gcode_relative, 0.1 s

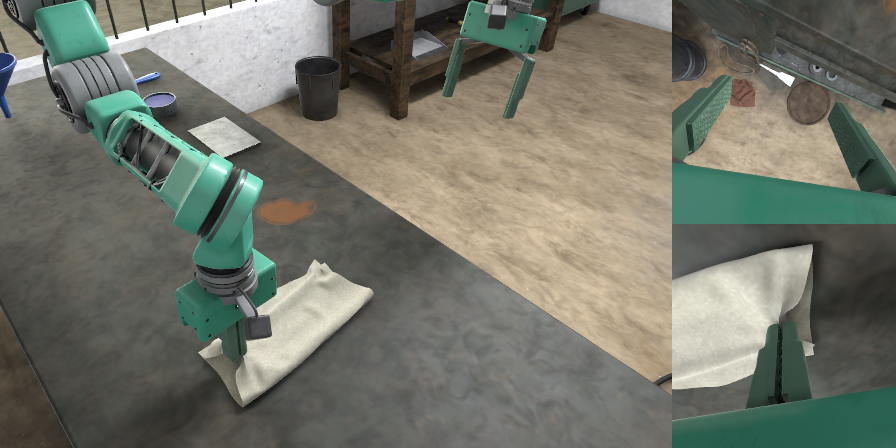R 509 -275 15, 1 -6 -100, 12 -99 6, 2. L 455 242 181, 4 -34 -94, -99 -16 1, 100. Camera 942 -463 606, -59 49 -64, 65 76 -1

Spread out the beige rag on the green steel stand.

T1 G91 G1 X0.1 Y-0.9 Z-4.2 A2.0 B0.2 C0.0 S0.0
